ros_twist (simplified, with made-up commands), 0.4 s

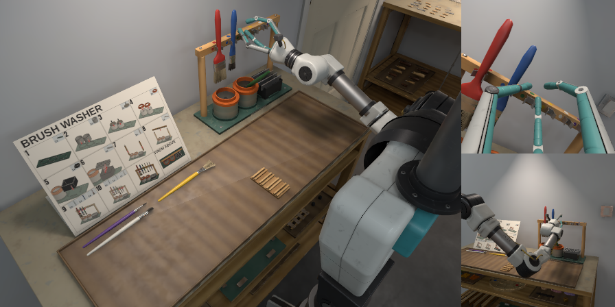R 728 -448 310, 99 -1 11, -2 -100 3, 30, tips 0 -22 200, 19 11 199, -18 10 200. Base. Camera -30 386 851, 49 -50 -72, -70 -71 2

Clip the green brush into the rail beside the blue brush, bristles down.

twist: {linear: {x: -0.038, y: 0.001, z: 0.007}, angular: {x: 0.00, y: 0.00, z: 0.00}}
gripper: {position: 0.029}
thumb: {thumb_x: 0.000, thumb_y: 0.000, thumb_z: 0.000}
index: {index_x: 0.000, index_y: 0.000, index_z: 0.000}
middle: {middle_x: 0.000, middle_y: 0.000, middle_z: 0.000}
cmd_vel: {linear: {x: 0.000, y: 0.000}, angular: {z: 0.000}}
